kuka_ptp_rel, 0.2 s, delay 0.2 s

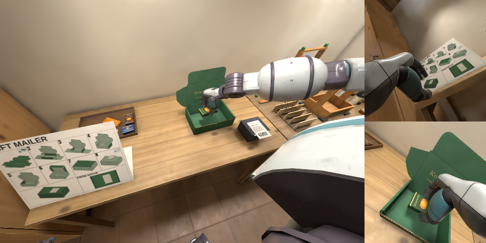R joints 74 92 -76 125 41 -49 67, 548 -487 907, 0 1 -100, 97 -22 0, 49, tips 21 23 153, 30 92 155, 6 93 155. L joints -33 31 9 127 27 25 -1, 386 319 848, 84 -18 -50, -49 11 -86, 44, tips 21 -26 153, 30 -90 155, 6 -90 155. Torso joints 488. Base. Head -35 49. Camera 174 -45 1449, 53 -37 -76, -57 -82 0

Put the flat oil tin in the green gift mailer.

R: PTP_REL {A1 1.37, A2 -2.01, A3 -5.35, A4 -3.35, A5 -4.28, A6 2.75, A7 3.32}
R: GRIP(34.5)
L: PTP_REL {A1 0.08, A2 0.03, A3 -0.03, A4 -0.09, A5 0.02, A6 -0.05, A7 0.03}
L: GRIP(43.9)
